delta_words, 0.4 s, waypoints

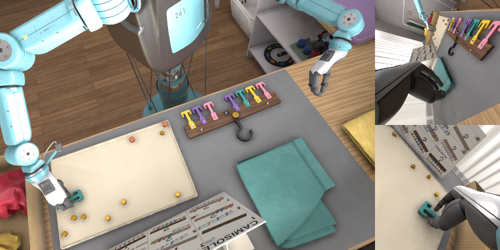R -433 853 208, 0 100 0, 52 0 -86, 11, tips 15 28 124, 15 66 125, 6 43 74. L 422 734 539, 18 86 -47, 86 10 51, 10, tips 15 -34 124, 21 -59 125, 4 -59 125. Base. Camera 880, -4 87 49, 100 5 0

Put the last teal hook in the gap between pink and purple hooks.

R down 2 tipaway 0 close 6t500505500i500496500m500500500 L right 0 open 1t500500500i500500500m500500500
